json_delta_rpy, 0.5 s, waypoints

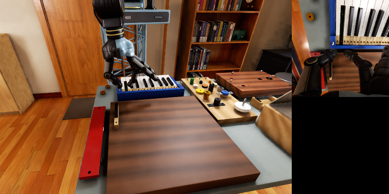R 584 -224 68, 1 11 -99, 26 96 11, 18, tips 0 -21 175, 30 124 157, 0 20 178, -30 124 157. Camera 1136 -387 337, -78 37 -51, 42 91 1

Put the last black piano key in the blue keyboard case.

{"arm": {"position": {"x": 87.9, "y": -57.9, "z": -4.4}, "rotation": {"roll": -0.5, "pitch": -0.7, "yaw": -0.7}, "thumb": {"thumb_x": 0.0, "thumb_y": -0.2, "thumb_z": 0.0}, "index": {"index_x": 0.0, "index_y": 0.2, "index_z": -0.2}, "middle": {"middle_x": 0.0, "middle_y": -1.1, "middle_z": -0.6}, "ring": {"ring_x": 0.0, "ring_y": -0.1, "ring_z": 0.3}}}
